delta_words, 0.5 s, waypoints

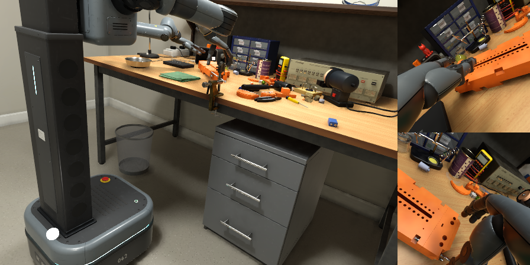R 121 204 1454, 2 100 0, 97 -2 25, 86, tips 17 -4 124, 28 98 125, 6 98 124, -17 98 121. L -32 225 1621, 19 98 8, -78 20 -59, 47, tips 71 -87 86, 34 -146 92, 6 -156 97, -22 -148 93. Camera 1044, 4 38 92, 99 -10 0

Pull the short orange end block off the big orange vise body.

R right 10 down 29 away 36 tipaway 0 open 10t500480492i502518493m500520494r498520494 L right 0 open 1t501500500i500500500m500500500r500501500
